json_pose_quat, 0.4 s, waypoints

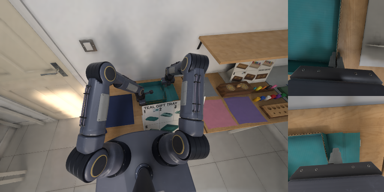R 592 -299 54, 13 -4 -99, 2 -100 4, 0. L 443 -70 32, 0 -21 -98, -100 -2 0, 2. Base. Head -8 58. Camera 43 -10 808, 52 -7 -85, -14 -99 0
{"right": {"position": [0.592, -0.299, 0.054], "rotation": [0.021, 0.998, 0.009, 0.063], "gripper": 0.000}, "left": {"position": [0.443, -0.070, 0.032], "rotation": [0.076, 0.709, -0.697, 0.075], "gripper": 0.002}, "base": [0.000, 0.000, 0.000], "head": [-0.138, 1.011]}

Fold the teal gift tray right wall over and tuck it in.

{"right": {"position": [0.563, -0.354, 0.044], "rotation": [-0.076, 0.997, 0.008, 0.014]}, "left": {"position": [0.443, -0.071, 0.032], "rotation": [0.077, 0.709, -0.696, 0.076], "gripper": 0.000}, "head": [-0.140, 1.011]}
